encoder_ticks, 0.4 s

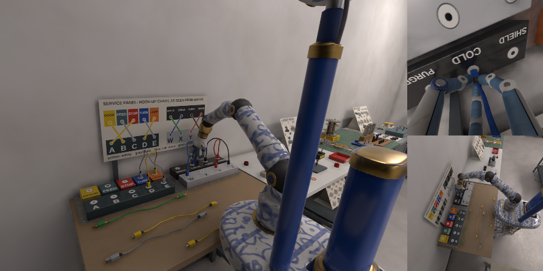R joints 14 55 3 63 14 52 -61, 700 -84 87, 23 19 -95, 73 61 30, 7, tips 0 -12 145, 10 9 146, -5 7 145. Torso joints 577. Base. Camera -284 596 611, 76 -58 -30, -59 -81 6
2211,2679,2082,2766,2211,2637,1359,7,0,-12,145,10,9,146,-5,7,145,577,0,0,2048

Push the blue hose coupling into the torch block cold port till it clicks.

2205,2702,2077,2749,2205,2640,1365,0,0,-11,145,2,1,143,1,0,142,576,0,0,2048
